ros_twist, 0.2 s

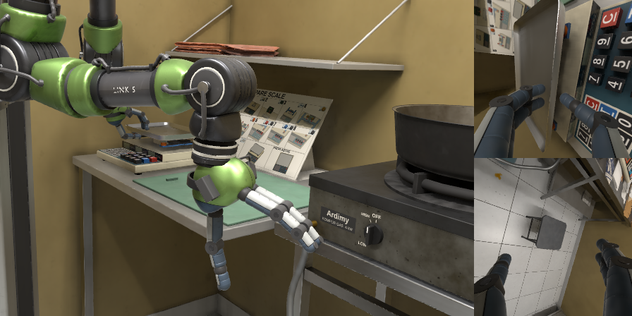R 334 -397 150, 48 -34 -81, 66 -47 59, 126, tips 0 -75 146, 12 74 147, -12 74 147. L 150 771 118, 68 40 -62, -53 -32 -79, 22, tips 0 19 145, 12 -20 147, -12 -20 146. Base. Camera 185 -1007 423, 17 96 -21, 99 -16 5

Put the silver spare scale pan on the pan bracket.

right_twist: {linear: {x: 0.000, y: 0.000, z: 0.000}, angular: {x: 0.00, y: 0.00, z: 0.00}}
right_gripper: {position: 0.126}
right_thumb: {thumb_x: 0.000, thumb_y: 0.000, thumb_z: 0.000}
right_index: {index_x: 0.000, index_y: 0.000, index_z: 0.000}
right_middle: {middle_x: 0.000, middle_y: 0.000, middle_z: 0.000}
left_twist: {linear: {x: 0.000, y: 0.000, z: 0.000}, angular: {x: 0.00, y: 0.00, z: 0.00}}
left_gripper: {position: 0.028}
left_thumb: {thumb_x: 0.000, thumb_y: -0.018, thumb_z: 0.003}
left_index: {index_x: 0.000, index_y: 0.009, index_z: 0.001}
left_middle: {middle_x: 0.000, middle_y: 0.010, middle_z: 0.000}
cmd_vel: {linear: {x: 0.000, y: 0.000}, angular: {z: 0.00}}
